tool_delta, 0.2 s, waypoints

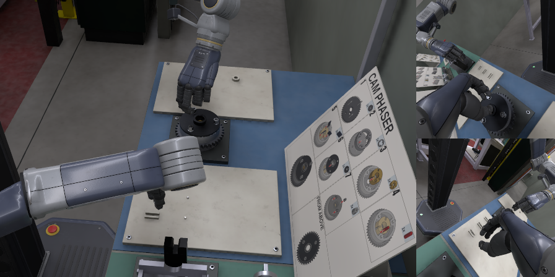R -65 688 560, 0 100 0, -28 0 96, 10, tips 15 35 125, 23 59 125, 6 60 125, -10 40 66, -21 39 60. L -9 693 846, 1 100 0, 40 0 92, 17, tips 13 -29 125, 24 -61 126, 7 -61 125, -10 -40 66, -22 -39 60. Base. Camera 802, 3 69 73, 100 -4 0

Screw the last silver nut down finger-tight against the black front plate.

R500501500500500500501t500501500i500500500m500500500r500500500l500500500 L519539489500500506497t502496500i500500500m500500500r500500499l501500499 B500500500
